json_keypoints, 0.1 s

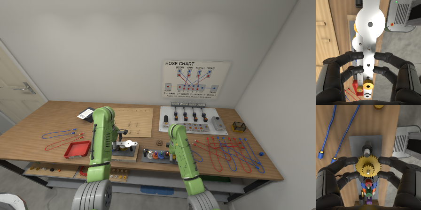R 481 -87 51, 0 0 -100, -100 4 0, 40, tips 19 -28 131, 18 28 130, -18 28 130, -18 -28 130. L 484 271 158, 0 0 -100, -100 -1 0, 18, tips 18 18 129, 18 -16 130, -18 -16 130, -18 17 130. Base. Camera 120 4 778, 77 3 -63, 3 -100 0
{"right": {"points": [480.8, -86.4, 170.8, 510.8, -88.1, 50.8, 450.5, -85.5, 50.8], "thumb": [19.2, -28.3, 130.7], "index": [18.4, 28.0, 130.2], "middle": [-18.4, 27.8, 130.2], "ring": [-18.4, -27.7, 130.2]}, "left": {"points": [483.4, 270.5, 277.7, 464.8, 270.7, 157.6, 502.3, 271.1, 157.7], "thumb": [18.4, 17.5, 129.3], "index": [18.4, -16.0, 130.1], "middle": [-18.4, -16.3, 129.7], "ring": [-18.4, 17.3, 129.9]}, "base": [0.0, 0.0, 0.000]}

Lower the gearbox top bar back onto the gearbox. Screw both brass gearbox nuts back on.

{"right": {"points": [480.4, -86.6, 170.9, 503.1, -87.9, 50.9, 457.5, -86.0, 50.9], "thumb": [19.2, -26.3, 129.7], "index": [18.4, 25.0, 129.2], "middle": [-18.4, 24.8, 129.2], "ring": [-18.4, -24.7, 129.2]}, "left": {"points": [482.7, 266.0, 277.8, 471.5, 266.2, 157.8, 494.3, 266.5, 157.8], "thumb": [18.4, 5.3, 122.0], "index": [11.4, 5.0, 117.1], "middle": [-25.4, 4.7, 116.7], "ring": [-25.4, -3.7, 117.9]}, "base": [0.0, 0.1, 0.000]}
